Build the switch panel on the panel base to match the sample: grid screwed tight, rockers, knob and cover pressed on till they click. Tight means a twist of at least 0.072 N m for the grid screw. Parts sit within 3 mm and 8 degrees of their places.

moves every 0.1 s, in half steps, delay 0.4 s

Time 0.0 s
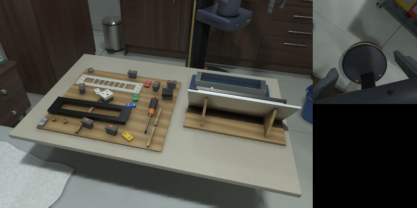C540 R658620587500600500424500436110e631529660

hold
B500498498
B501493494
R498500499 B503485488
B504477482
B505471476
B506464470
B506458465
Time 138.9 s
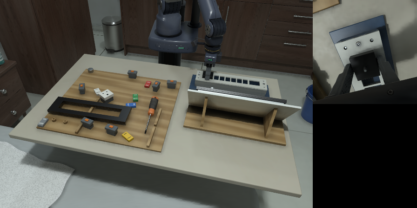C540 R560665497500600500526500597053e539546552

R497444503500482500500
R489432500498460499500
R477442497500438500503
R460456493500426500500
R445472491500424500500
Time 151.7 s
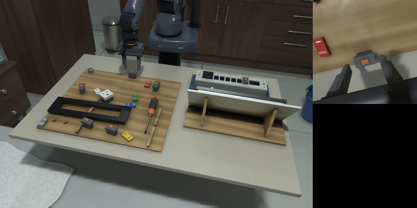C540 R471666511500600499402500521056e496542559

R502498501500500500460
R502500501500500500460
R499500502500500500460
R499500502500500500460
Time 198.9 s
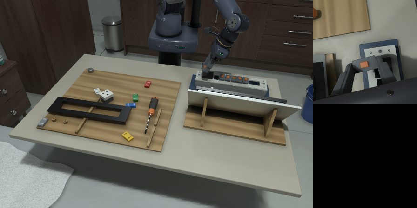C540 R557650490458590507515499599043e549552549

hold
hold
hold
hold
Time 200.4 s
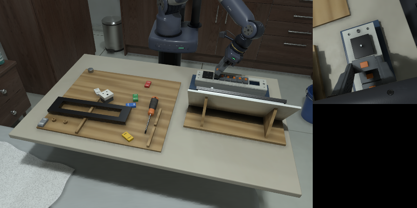C540 R569657494457589512525499597043e557559547

hold
R497514501
R497530501500500500514
R497524501502500501510
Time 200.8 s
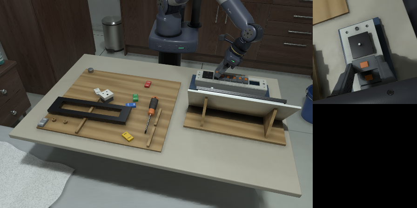C540 R569660494456589511525501597043e558560546

hold
hold
hold
hold
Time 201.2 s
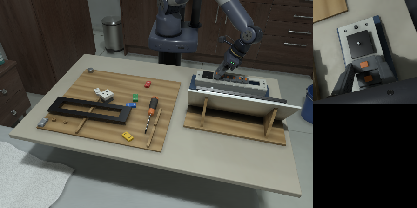C540 R569664494456589511525500597044e558562545

R499468504501498498500
R492434503502494494503
R462420493504484489500
R427436484509474484500
R400462475509472484500
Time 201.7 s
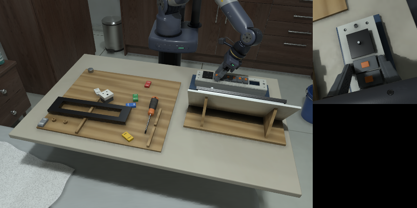C540 R569664494456589512525500597053e558561546

R387488475506474485500
R383500475505476487500
R381502474505476487500
R381502474505474487500
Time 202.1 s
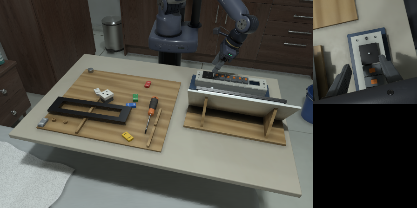C540 R562650493462592510514495599056e550552550

R382502472503474488500
R383502475503474488500
R383502475503476488500
R381502474503474488500
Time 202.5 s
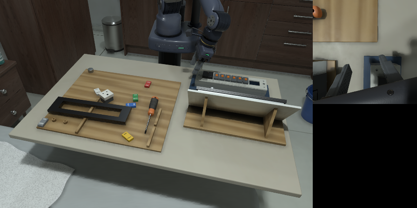C540 R537650487470595508494490599056e535547549

R381502474503474488500
R382502472500474489500
R383502475500474489500
R383502475500474489500
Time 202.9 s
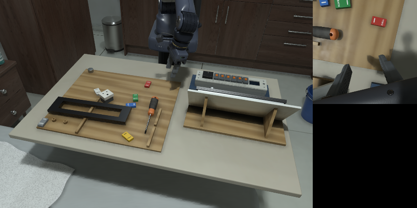C540 R512650481479598506474489596056e521547548

R383502475500474489500
R381502474500474489500
R383504475498474488500
R389510475498474488500
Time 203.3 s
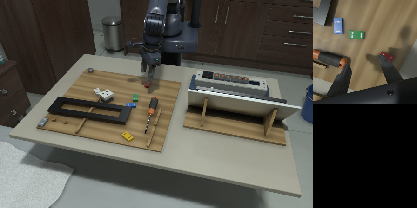C540 R486651475487599503455491589056e507551544

R401518478497474490500
R432532486498484495500
R469538496
R494524500
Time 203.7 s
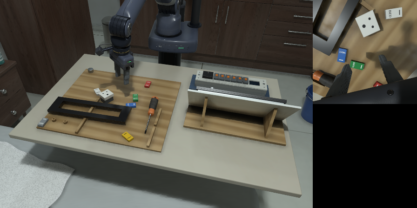C540 R461652469495600502438496578056e492560540

R499508502
hold
R502498501
hold
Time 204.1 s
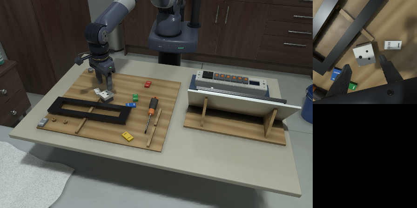C540 R446658466500600500429500570056e483571536

hold
R502498501
hold
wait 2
R501522503
